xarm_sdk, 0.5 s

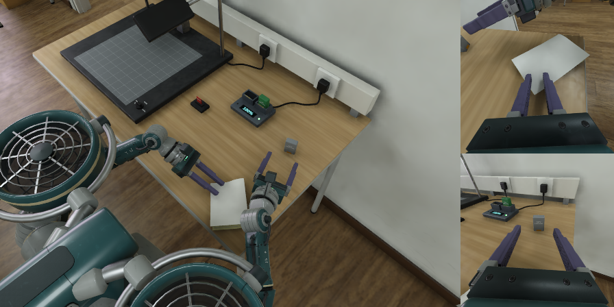R 597 -60 69, 90 37 -25, 35 -93 -11, 70. L 429 36 15, 25 -78 -57, -95 -30 0, 24. Camera 147 -334 864, 38 42 -83, 71 -70 -3
right.set_servo_cartesian([597.1, -60.1, 68.9, -156.1, -74.2, -2.5])
right.set_gripper_position(739)
left.set_servo_cartesian([428.7, 36.2, 14.9, 180.0, -55.0, -72.3])
left.set_gripper_position(254)

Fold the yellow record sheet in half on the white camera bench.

right.set_servo_cartesian([620.9, -49.6, 63.3, -180.4, -77.4, 20.1])
left.set_servo_cartesian([428.2, 36.1, 14.0, 179.9, -54.8, -72.3])
left.set_gripper_position(255)
